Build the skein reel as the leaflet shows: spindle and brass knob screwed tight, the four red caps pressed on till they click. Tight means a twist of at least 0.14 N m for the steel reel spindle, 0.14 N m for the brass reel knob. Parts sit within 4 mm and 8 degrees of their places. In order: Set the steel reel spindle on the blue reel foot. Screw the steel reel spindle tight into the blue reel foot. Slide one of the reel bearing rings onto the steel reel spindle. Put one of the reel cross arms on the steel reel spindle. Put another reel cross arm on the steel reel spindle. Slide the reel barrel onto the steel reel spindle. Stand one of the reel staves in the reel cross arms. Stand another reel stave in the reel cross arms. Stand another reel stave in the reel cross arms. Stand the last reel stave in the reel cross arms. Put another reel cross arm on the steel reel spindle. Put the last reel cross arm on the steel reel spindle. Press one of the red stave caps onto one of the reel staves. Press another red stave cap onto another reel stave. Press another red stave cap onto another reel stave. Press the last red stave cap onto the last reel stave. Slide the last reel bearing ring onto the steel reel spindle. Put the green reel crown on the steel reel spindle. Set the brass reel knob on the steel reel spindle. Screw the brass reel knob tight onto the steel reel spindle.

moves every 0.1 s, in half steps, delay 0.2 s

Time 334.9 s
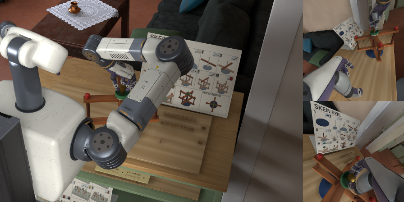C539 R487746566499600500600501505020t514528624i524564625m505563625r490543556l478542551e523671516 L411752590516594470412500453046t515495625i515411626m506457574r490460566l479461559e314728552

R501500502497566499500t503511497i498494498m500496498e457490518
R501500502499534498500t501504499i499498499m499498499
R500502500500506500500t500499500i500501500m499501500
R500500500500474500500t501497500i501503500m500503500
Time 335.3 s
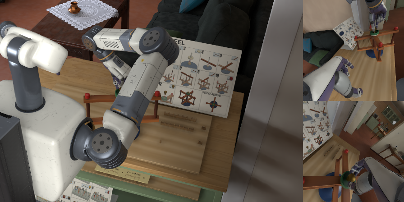C539 R487746566500600501591500458021t514528624i524564625m506563625r490543556l478542551e515670520 L411752590516594470412500453046t515495625i515411626m506457574r490460566l479461559e314728552

R501500502500450500500t501495500i500505500m500505500
R501500502500420500500t501494500i500508500m501508500r500498504l500498503e526482474
R500500500500396500500t500496500i500505500r500499503l500499503
R499498498500382500500t500499500m501503500r500498507l501498506
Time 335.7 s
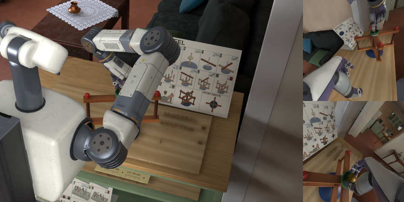C539 R487746567500600500599500488031t515522624i524569625m506569625r490543556l478542551e518668517 L411752590516594470412500453046t515495625i515411626m506457574r490460566l479461559e314728552

R499500498500380500500r500499504l500499504e574494440
R502500499500380500500i499500500r500500504l500500503
R502500499500384500500r500500502l500500502e587516427
R502500499500404500500r500500502
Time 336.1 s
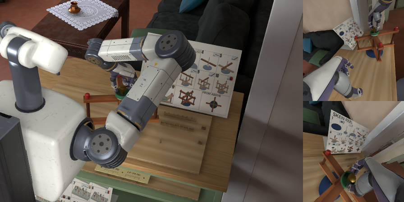C539 R487746566500600500577500564035t515521624i524572625m507572625r490541563l478540557e532667506 L411752590516594470412500453046t515495625i515411626m506457574r490460566l479461559e314728552

R502500499501428502500t500505500i500495500m500495500r500499503l501499502
R500500500501456502500r500499502
R499500503501478502500t500505500i500495500m500495500
R498500501500492500500t500505500i500495500m500495500
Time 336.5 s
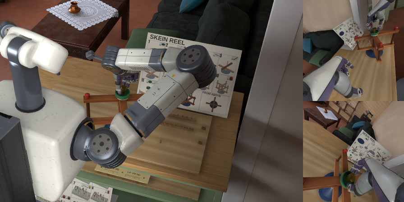C539 R487746566500600500534500594028t515525624i524568625m507568625r490540566l479539559e544672496 L411752590516594470412500453046t515495625i515411626m506457574r490460566l479461559e314728552

Rt500502500i500495500m500495500
Rt500499500i500495500m500495500
Rt501505499i500498499m500498499
Rt501511497i499497498m499497498r500500498l500500498
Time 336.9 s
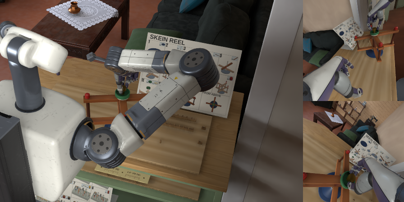C539 R487745566500600500530500595023t514526625i524564626m507564626r490540566l479539559e544672496 L411752590516594470412500453046t515495625i515411626m506457574r490460566l479461559e314728552

R499500498500508500500t502520494i499493497m499494496r500500497e491492505
R500500500500522500500t503527490i498488496m499488494r500500497l501500497e482486513
R500500500500542500500t503524492m500489495r500500497
R500500500500562500500t503518494i498490497m500492497r500500497l501501497
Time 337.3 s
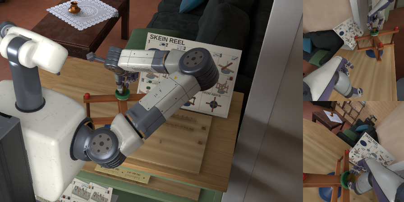C539 R487746566500600500536500593020t514529624i524564625m506564624r490540563l479539557e543671497 L411752590516594470412500453046t515495625i515411626m506457574r490460566l479461559e314728552

R499500503500574500500t503521493i498489497m500491497r500500497e443478549
R499500503500576500500t503518494i498490497m500492497r500500497l500500498
R501498502500574500500t503521493i498489497m500491497r500501497l500500498
R501500502499566498500t505524492i498488496m500489496l500500498
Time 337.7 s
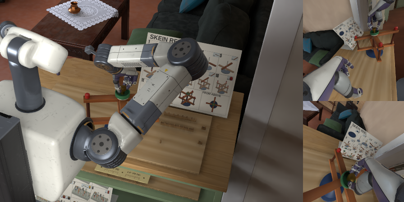C539 R487746566499600500574501568020t513529624i524564625m506564625r490540560l479540554e533667505 L411752590516594470412500453046t515495625i515411626m506457574r490460566l479461559e314728552

R500500500499558498500t506527490i498487496m499488495r500501498l500501498e454494533
R500500500499554498500t508527490
R502500499500554500500r500501499l500501499
R502500499498554501500t510526491m500487495l500501499
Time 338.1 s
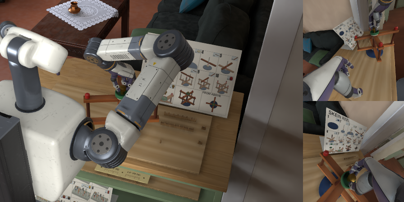C539 R487746566500600501595500532018t510529623i524562625m506564625r490541557l479540552e524667512 L411752590516594470412500453046t515495625i515411626m506457574r490460566l479461559e314728552

R502500499498556501500
R502500499500556500500t512526491r499501499
R500500500500556500500t513527490e472506520
R500500500500556500500
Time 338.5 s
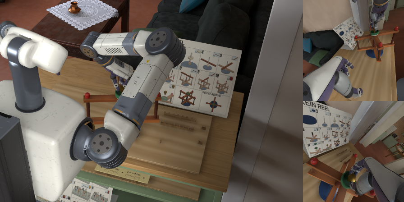C539 R487746567500600501600500495018t508530623i524562625m506564625r490542557l478541551e519669517 L411752590516594470412500453046t515495625i515411626m506457574r490460566l479461559e314728552

R500498500500544500500t515527490m499487494
R499498498500524500500
hold
Rt517527490i497489496m499486494
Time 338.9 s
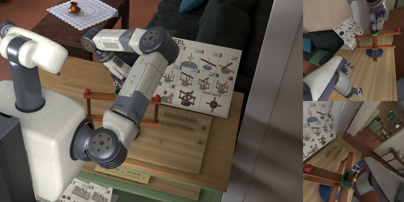C539 R487746567500600501594500467018t508530623i525561625m506564625r490542556l478541551e516670519 L411752590516594470412500453046t515495625i515411626m506457574r490460566l479461559e314728552

hold
R499500498498504501500t518528489i497488495m500485493
R501500497498516501500t518529488i496487495
R501500497500530500500t519529488m500484493
R500498500500538500500i496486495
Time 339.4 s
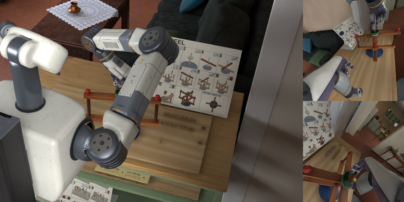C539 R487746567500600500594500465018t509530623i525561625m506564625r490542556l478541551e516670520 L411752590516594470412500453046t515495625i515411626m506457574r490460566l479461559e314728552

R502498503500538500500i497484494m499488495e485498506
R503500505500526500500
hold
R504500507t516529488i497482493m499494497
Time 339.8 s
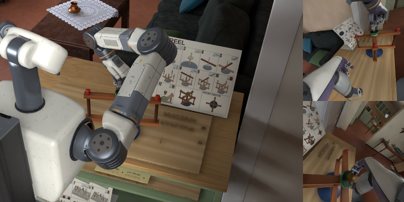C539 R487746565500600499584500445017t511530623i524564625m507560624r490542556l478541551e513670521 L411752590516594470412500453046t515495625i515411626m506457574r490460566l479461559e314728552

hold
hold
hold
Rm500496498
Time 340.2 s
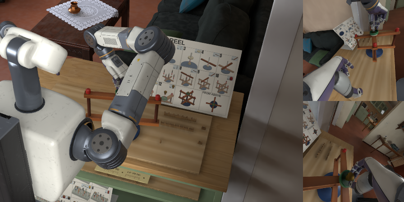C539 R486746566500600500582500443014t513531623i522565625m506557623r490542556l478541551e513670521 L411752590516594470412500453046t515495625i515411626m506457574r490460566l479461559e314728552

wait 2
Rt509516495i499489497m500498499
Rt501502500i500499500m500499500
Rt500498500i500502500m500502500
Rt501497500i500504500m500504500
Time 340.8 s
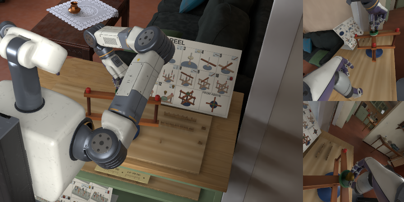C539 R486746566500600500582500443015t513531624i522565625m506557622r490542556l478541551e513671521 L411752590516594470412500453046t515495625i515411626m506457574r490460566l479461559e314728552

Rt503492500i500510500m500512501r500499502l500499501
Rt504488500i501510500m501518502r500499504l500499504
Rt504489500i501506500m501516502l500499503
Rt501495500m501507501r500499506l501499505
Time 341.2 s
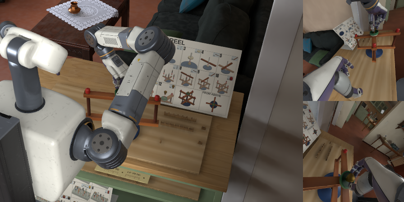C539 R487746566500600500582500442030t513523624i522572626m506566623r490542557l478541551e513671521 L411752590516594470412500453046t515495625i515411626m506457574r490460566l479461559e314728552

Rt500500501
Rr500499505l500500503
R500492500t500502500r500500502l500500502
R500476500r500500502e495482491
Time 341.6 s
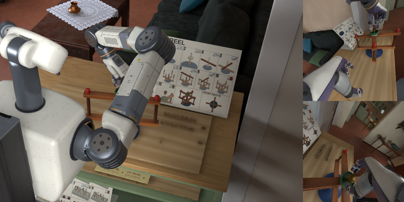C539 R487746566500600500582500443045t515516624i523576625m507576625r490540564l479540557e513671521 L411752590516594470412500453046t515495625i515411626m506457574r490460566l479461559e314728552

R502462499e486464483
R507460496502498499500l501500501e487458477
R517468490503490501500e507466473
R539478480503480501500e536472461
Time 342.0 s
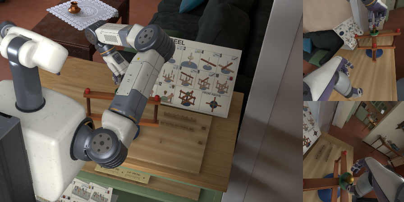C539 R487741566500600500582500443043t515518624i523576625m507576625r490540566l478540559e511665519 L411752590516594470412500453046t515495625i515411626m506457574r490460566l479461559e314728552

R563486469504472500500
R585494456506466499500
R595502448508462498500
R598506442508460498500
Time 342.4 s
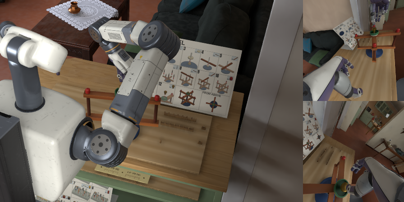C539 R496736562500600503589501455043t515518624i523576625m507576625r490540566l479540559e522660509 L411752590516594470412500453046t515495625i515411626m506457574r490460566l479461559e314728552

R599508439506460499500
R599508439506462499500
R599508439506462499500
R595508441508460498500e592556370
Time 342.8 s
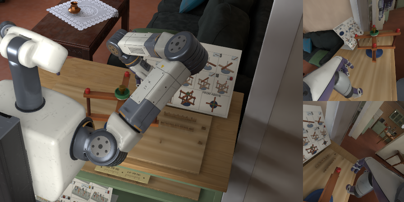C539 R516738551499600508598502481043t515518624i523576625m507576625r490540566l479540559e541661488 L411752590516594470412500453046t515495625i515411626m506457574r490460566l479461559e314728552

R595510444508460498500e594590362
R596510443508462498500e586618352
R596508443506464499500e565630348
R594506442506464499500e540636348
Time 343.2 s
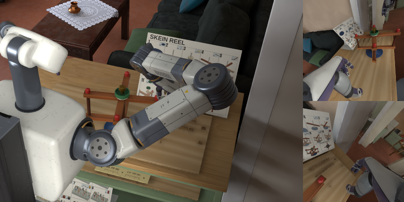C539 R535739539497599513600502509043t515518624i523576625m507576625r490540566l479540559e559677461 L411752590516594470412500453046t515495625i515411626m506457574r490460566l479461559e314728552

R583504448506470499500
R562504460503480498500
R539502476503488498500
hold
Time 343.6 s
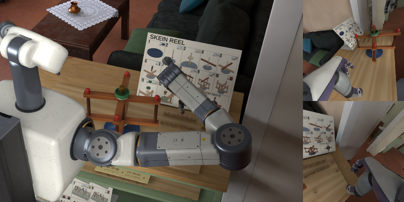C539 R552740529494599516595501531043t515518624i523576625m507576625r490540566l479540559e564700435 L411752590516594470412500453046t515495625i515411626m506457574r490460566l479461559e314728552

R503500498
hold
hold
hold
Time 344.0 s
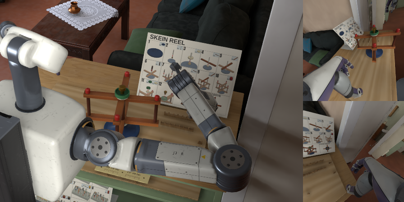C539 R555741527494598517594500534043t515518624i523576625m507576625r490540566l479540559e563703432 L411752590516594470412500453046t515495625i515411626m506457574r490460566l479461559e314728552

hold
hold
hold
hold
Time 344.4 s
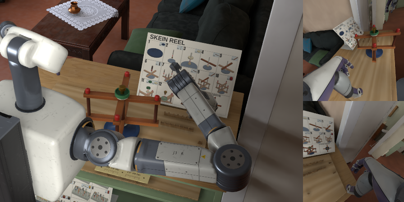C539 R555740527494598517594500534043t515518624i523576625m507576625r490540566l479540559e563703432 L411752590516594470412500453046t515495625i515411626m506457574r490460566l479461559e314728552

hold
hold
hold
hold
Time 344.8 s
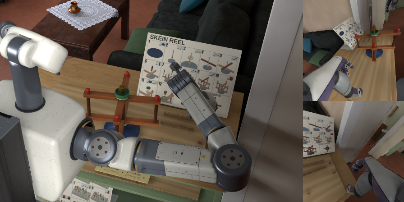C539 R555741527494598517594500534043t515518624i523576625m507576625r490540566l479540559e563703432 L411752590516594470412500453046t515495625i515411626m506457574r490460566l479461559e314728552

done
